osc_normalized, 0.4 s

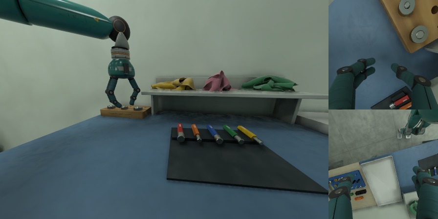R 331 -464 1255, 0 0 -100, 0 100 0, 126, tips 0 -75 146, 12 74 147, -12 74 147. L 498 338 943, 1 1 -100, 91 -42 1, 35, tips 0 26 145, 12 -25 147, -12 -26 146. Base. Head 24 14. Camera 188 38 1018, 89 40 -25, 41 -91 0

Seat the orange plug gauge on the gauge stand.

[0.000, 0.000, 0.000, 0.000, 0.000, 0.000, -1.00, 0.000, 0.000, 0.000, 0.000, 0.000, 0.000, 0.000, 0.000, 0.000, -0.215, -0.331, 0.002, -0.002, 0.004, -0.375, 0.75, 0.000, -0.053, -0.017, 0.000, 0.040, -0.012, 0.000, 0.041, -0.008, 0.000, 0.000, 0.000, 0.000, 0.000]
